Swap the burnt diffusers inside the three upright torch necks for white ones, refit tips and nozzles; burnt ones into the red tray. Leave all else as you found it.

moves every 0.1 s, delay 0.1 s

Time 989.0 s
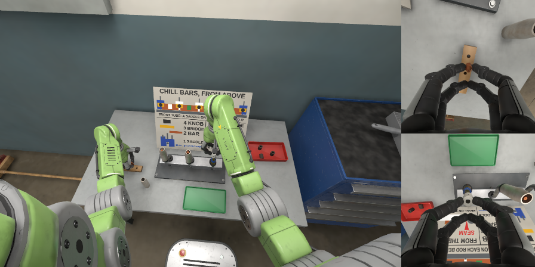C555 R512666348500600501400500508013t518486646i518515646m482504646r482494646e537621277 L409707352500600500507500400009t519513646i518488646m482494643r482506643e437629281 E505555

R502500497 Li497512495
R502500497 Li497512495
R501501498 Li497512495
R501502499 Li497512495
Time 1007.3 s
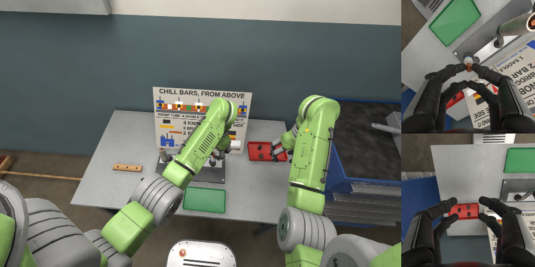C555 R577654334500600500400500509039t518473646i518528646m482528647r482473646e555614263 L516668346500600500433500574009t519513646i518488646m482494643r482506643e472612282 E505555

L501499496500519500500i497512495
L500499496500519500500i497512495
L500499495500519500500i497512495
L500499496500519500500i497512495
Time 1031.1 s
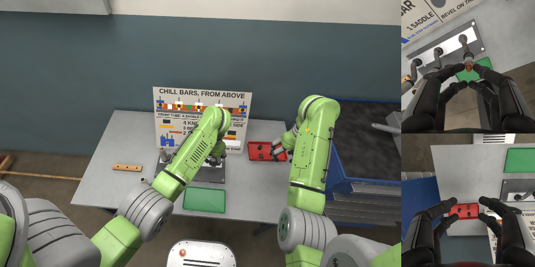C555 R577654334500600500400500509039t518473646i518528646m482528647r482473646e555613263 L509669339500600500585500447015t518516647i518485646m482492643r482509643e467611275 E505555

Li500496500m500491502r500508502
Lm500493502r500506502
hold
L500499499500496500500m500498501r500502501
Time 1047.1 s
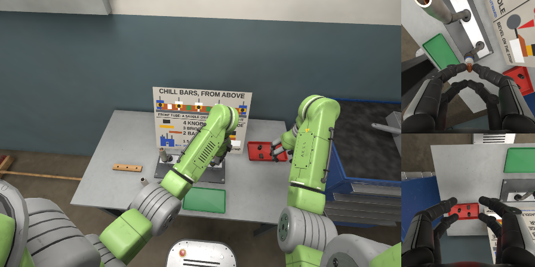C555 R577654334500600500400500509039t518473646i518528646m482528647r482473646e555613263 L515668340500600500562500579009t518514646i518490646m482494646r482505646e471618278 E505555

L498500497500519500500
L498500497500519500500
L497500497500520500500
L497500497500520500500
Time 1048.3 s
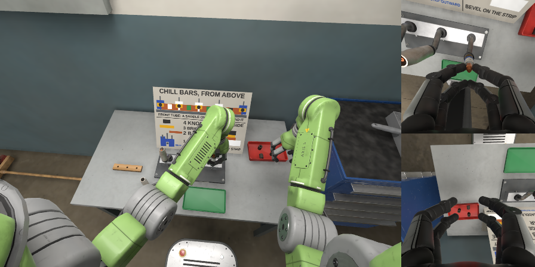C555 R577654334500600500400500509039t518473646i518528646m482528647r482473646e555613263 L512669339499600500600501502009t518514645i518489646m482494646r482505646e469615276 E505555

L497500499500519500500
L497499499500519500500
L497499499500519500500
L497500500500520500500
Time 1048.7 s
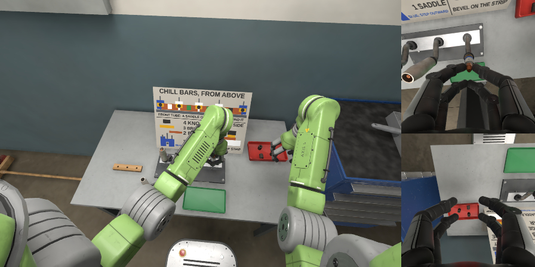C555 R577654334500600500400500509039t518473646i518528646m482528647r482473646e555613263 L510668339499600500596501473009t518514645i518489646m482494646r482505646e468614276 E505555

L497500500500519500500
L497499499500515500500
L498499499500511500500
L499500499
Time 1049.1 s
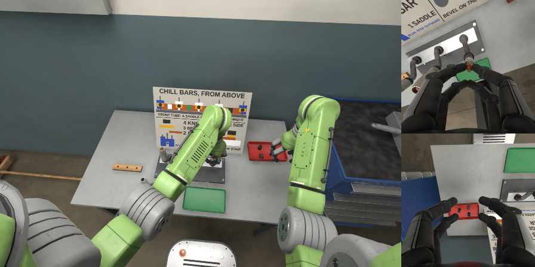C555 R577654334500600500400500509039t518473646i518528646m482528647r482473646e555613263 L509668339499600500586500449009t518514645i518489646m482494646r482505646e467612275 E505555

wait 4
Lt500495498i500509497m500508496r500491496
Lt501500500i500501500m500501500r500499500
L499499499500501500500t500501500i500499500m500499500r500501500
L499500499t500502500i500499500m500499500r500502500
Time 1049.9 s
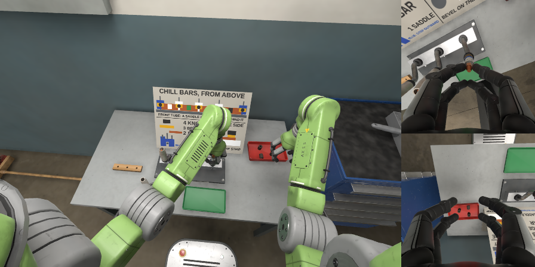C555 R577654334500600500400500509039t518473646i518528646m482528647r482473646e555613263 L509668339499600500585500447011t519515646i518488647m482493646r482506647e467612275 E505555

Li500498499m500498499r500502499
Lt500503500i500498500m500498500r500502500
Lt500505500i500493500m500490500r500510500
Lm500489500r500512500
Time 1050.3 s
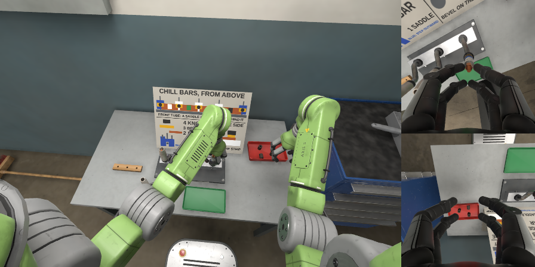C555 R577654334500600500400500509039t518473646i518528646m482528647r482473646e555613263 L509669340499600500584500446016t519518646i518486646m482491646r482508646e467612276 E505555

Lt500501500m500491500r500510500
Lt500499501
L500499499500497499500t500499501m500498501
L500499498500494499500
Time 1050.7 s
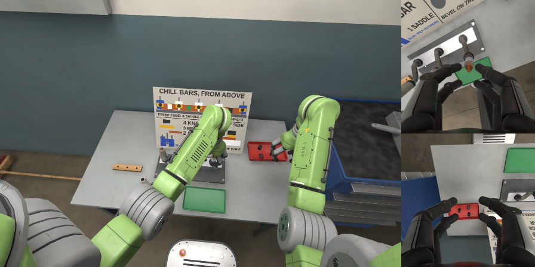C555 R577654334500600500400500509039t518473646i518528646m482528647r482473646e555613263 L509669340499600500585500447024t519520646i518480646m482481646r482519646e467612276 E505555

L501499498500489500500
L502499498500484500500
L502499498500482500500
L502500498500481500500
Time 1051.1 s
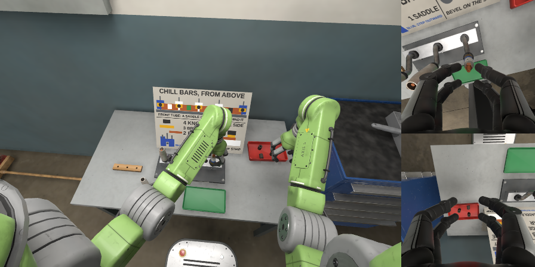C555 R577654334500600500400500509039t518473646i518528646m482528647r482473646e555613263 L510668339500600500593500464024t519520647i518480646m482480647r482520646e467613276 E505555

L502500498501480500500
L502499498501480500500
L502500498500481500500
L503500499500481500500
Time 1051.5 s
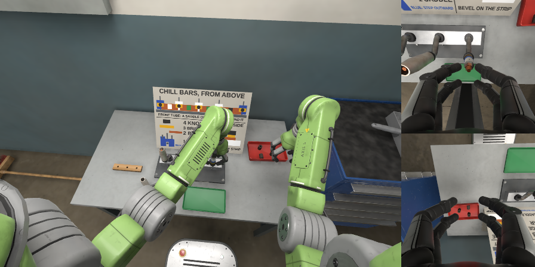C555 R577654334500600500400500509039t518473646i518528646m482528647r482473646e555613263 L511669339500600500600500493024t519520647i518480646m482480647r482520646e468615275 E505555

L503499500500481500500
L503499500500481500500
L503499500500481500500
L502500499500481500500
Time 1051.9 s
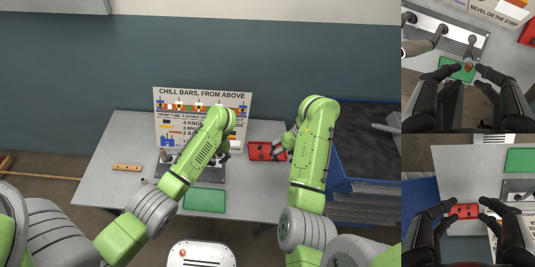C555 R577654334500600500400500509039t518473646i518528646m482528647r482473646e555613263 L513669339499600500597501523024t519520647i518480646m482480647r482520646e469616276 E505555

L502499500500481500500
L502500500500481500500
L502499501500481500500
L502499501500481500500
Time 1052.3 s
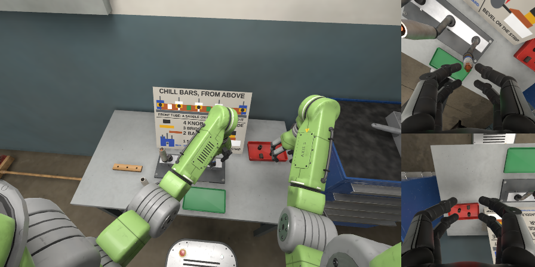C555 R577654334500600500400500509039t518473646i518528646m482528647r482473646e555613263 L514669339499600500587501550024t519520647i518480646m482480647r482520646e470617277 E505555

L502499501500480499500
L501500501500480500500
L500499502501481500500
L500500501501481500500
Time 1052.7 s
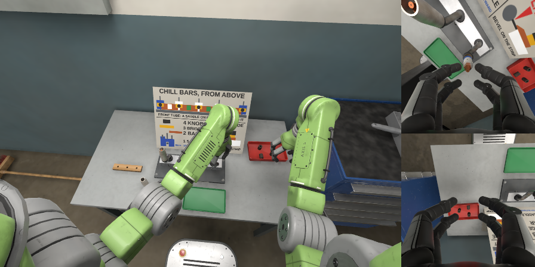C555 R577654334500600500400500509039t518473646i518528646m482528647r482473646e555613263 L516669340500600499568501573024t519520647i518480646m482480647r482520646e471618279 E505555

L501499501500481500500
L501499501500481500500
L501499502500481500500
L500500501500481500500
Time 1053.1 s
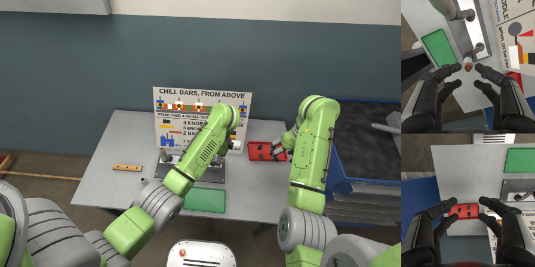C555 R577654334500600500400500509039t518473646i518528646m482528647r482473646e555613263 L516669341500600500544500590024t519520647i518480646m482480647r482520646e472619280 E505555

L500499502500481500500
L500499502500481500500
L500499502500481499500
L500499502500481499500
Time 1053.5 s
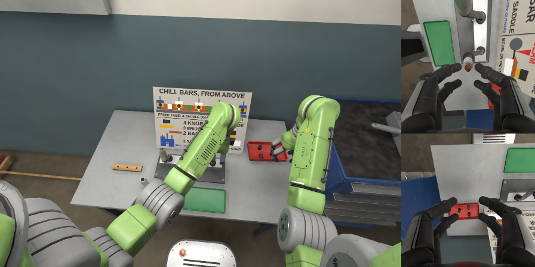C555 R577654334500600500400500509039t518473646i518528646m482528647r482473646e555613263 L517669342500600499516501599024t519520647i518480646m482480647r482520646e472620281 E505555

L499499502500481500500
L498500502500481500500
L499499502501481500500
L499499502501480500500
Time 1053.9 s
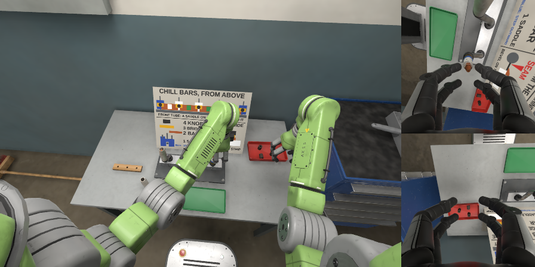C555 R577654334500600500400500509039t518473646i518528646m482528647r482473646e555613263 L517669344500600499486501599024t519520647i518480646m482480647r482520646e473621282 E505555

L499499502500480500500
L498500501500481500500
L498499502500481500500
L498499502500481500500
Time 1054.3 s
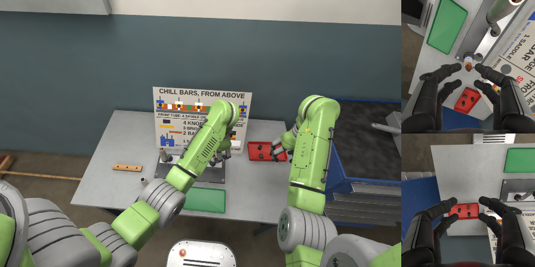C555 R577654334500600500400500509039t518473646i518528646m482528647r482473646e555613263 L517669345500600500457500591024t519520647i518480646m482480647r482520646e473622283 E505555

L498499502500481500500
L497500502500481500500
L497500501500481500500
L497500501500481500500
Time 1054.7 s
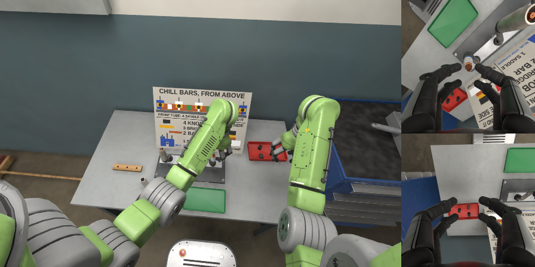C555 R577654334500600500400500509039t518473646i518528646m482528647r482473646e555613263 L516669346500600500433500574024t519520647i518480646m482480647r482520646e473622284 E505555

L497500501500481500500
L497499501500481500500
L496499500500480500500
L496499500501481500500
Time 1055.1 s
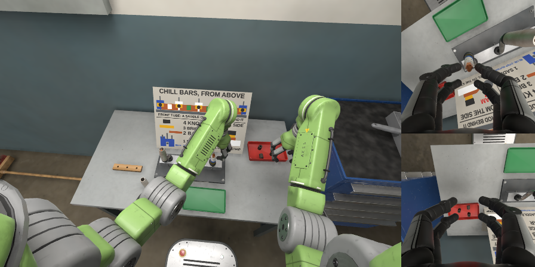C555 R577654334500600500400500509039t518473646i518528646m482528647r482473646e555613263 L515669347500600499414500551024t519520647i518480646m482480647r482520646e473623284 E505555

L497500500500481500500
L497500500500481500500
L497499500500481500500
L496499500500481500500
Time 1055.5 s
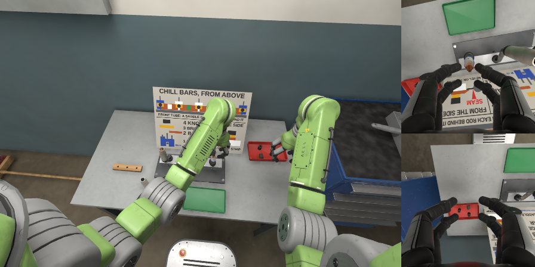C555 R577654334500600500400500509039t518473646i518528646m482528647r482473646e555613263 L514669348500600500403500524024t519520647i518480646m482480647r482520646e473624285 E505555

L495499500500481500500
L496499500500481500500
L496499499500480500500
L496499499501480500500
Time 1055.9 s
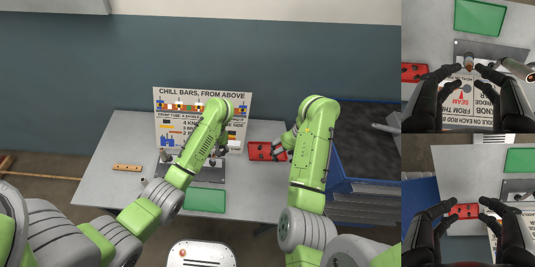C555 R577654334500600500400500509039t518473646i518528646m482528647r482473646e555613263 L513669348500600500400500495024t519520647i518480646m482480647r482520646e472625285 E505555

L496499499501481500500
L496500498500481500500
L497499498500481499500
L497499498500481499500
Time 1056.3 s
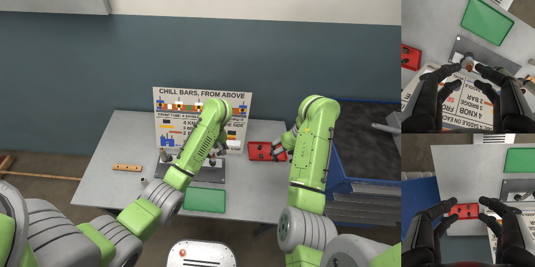C555 R577654334500600500400500509039t518473646i518528646m482528647r482473646e555613263 L511669348500600500406500465024t519520647i518480646m482480647r482520646e472627284 E505555

L497499498500481500500
L497499498500481500500
L497499497500481500500
L497500497500481500500
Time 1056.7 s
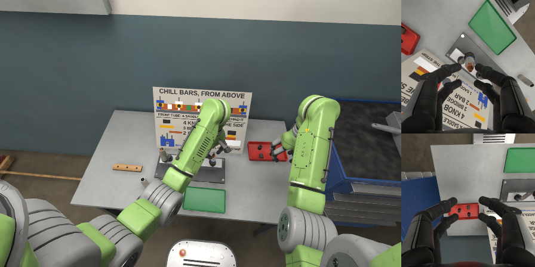C555 R577654334500600500400500509039t518473646i518528646m482528647r482473646e555613263 L510669348500600500420501440024t519520647i518480646m482480647r482520646e471628284 E505555

L497500497500481500500
L496499497500480500500
L496500496500480500500
L497500496500481500500
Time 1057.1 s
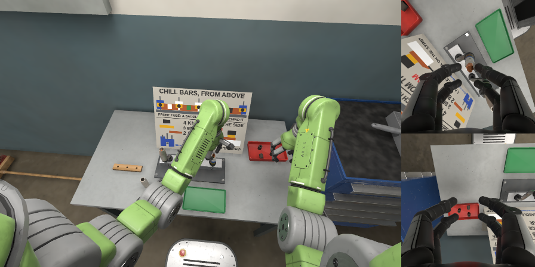C555 R577654334500600500400500509039t518473646i518528646m482528647r482473646e555613263 L509669347500600500442500419024t519520647i518480646m482480647r482520646e470629283 E505555

L498499496500481500500
L498499496500481500500
L498500496500481500500
L499500496500481500500
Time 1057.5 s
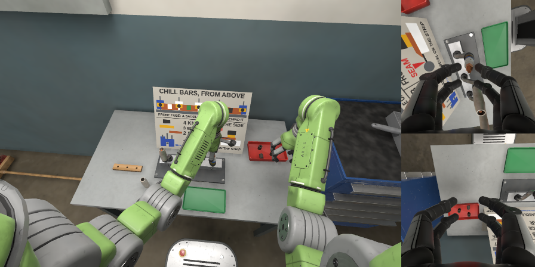C555 R577654334500600500400500509039t518473646i518528646m482528647r482473646e555613263 L508669345500600501468501405024t519520647i518480646m482480647r482520646e470631282 E505555

L499500496500481500500
L499499496500481500500
L499499496500483500500
L499499497500487500500
